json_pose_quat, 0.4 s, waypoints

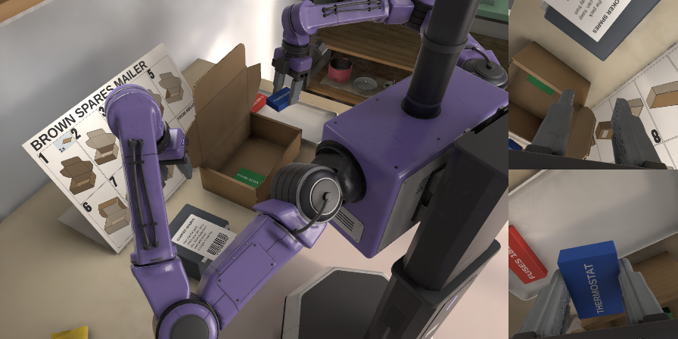R 450 -25 99, -2 21 -98, -99 -10 0, 48. L 298 385 194, 16 -28 -95, 62 77 -12, 40. Base. Camera -251 582 794, 56 -39 -73, -59 -80 -2
{"right": {"position": [0.450, -0.025, 0.099], "rotation": [0.069, -0.739, 0.666, 0.077], "gripper": 0.048}, "left": {"position": [0.298, 0.385, 0.194], "rotation": [0.120, 0.319, 0.934, -0.107], "gripper": 0.040}, "base": [0.000, 0.000, 0.000]}

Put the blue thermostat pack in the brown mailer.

{"right": {"position": [0.378, 0.027, 0.143], "rotation": [0.059, -0.800, 0.591, 0.087], "gripper": 0.039}, "left": {"position": [0.297, 0.385, 0.194], "rotation": [0.121, 0.319, 0.934, -0.107]}}
